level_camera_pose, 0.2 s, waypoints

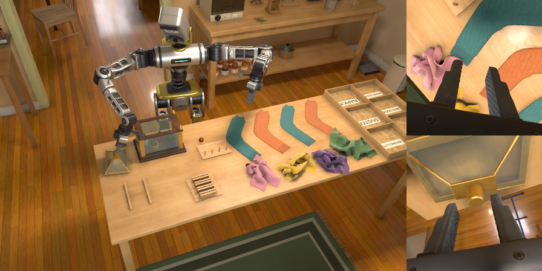R -426 1340 1280, -40 91 -8, 18 0 -98, 40. L 287 1151 1470, -13 97 -21, 48 24 84, 30. Base. Camera 1449, 2 69 72, 100 -3 0
R393835570460591492518500402040 L572788618487597479548524584030 B500500500

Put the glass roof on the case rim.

R394835570460591492518499402040 L587785621492596473523528593030
